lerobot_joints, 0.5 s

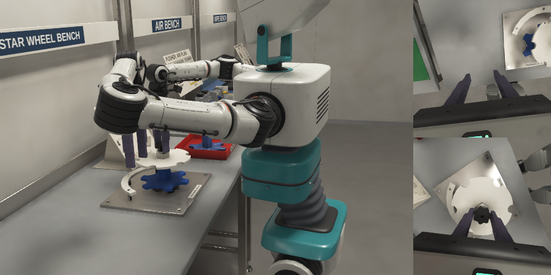R joints 97 18 -90 85 -84 93 7, 487 -49 173, 0 0 -100, -87 50 0, 47. L joints 115 56 -95 116 -70 98 -110, 383 238 247, 0 0 -100, 17 -99 0, 66. Torso joints 375. Base. Camera -247 1072 629, 42 -85 -31, -90 -44 -3
{"right_j1.pos": 96.8, "right_j2.pos": 17.9, "right_j3.pos": -89.8, "right_j4.pos": 84.6, "right_j5.pos": -84.0, "right_j6.pos": 92.7, "right_j7.pos": 6.7, "right_grip.pos": 37, "left_j1.pos": 115.4, "left_j2.pos": 56.2, "left_j3.pos": -95.4, "left_j4.pos": 116.4, "left_j5.pos": -70.3, "left_j6.pos": 97.7, "left_j7.pos": -109.6, "left_grip.pos": 51, "t1.pos": 374.7, "forward.pos": 0.0, "left.pos": 0.0, "turn_left.pos": 0.0}

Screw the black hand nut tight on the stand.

{"right_j1.pos": 98.2, "right_j2.pos": 18.3, "right_j3.pos": -92.2, "right_j4.pos": 85.2, "right_j5.pos": -82.4, "right_j6.pos": 90.9, "right_j7.pos": 65.9, "right_grip.pos": 26, "left_j1.pos": 115.3, "left_j2.pos": 56.3, "left_j3.pos": -95.5, "left_j4.pos": 116.6, "left_j5.pos": -70.4, "left_j6.pos": 97.5, "left_j7.pos": -109.5, "left_grip.pos": 51, "t1.pos": 375.9, "forward.pos": 0.0, "left.pos": -0.1, "turn_left.pos": 0.0}
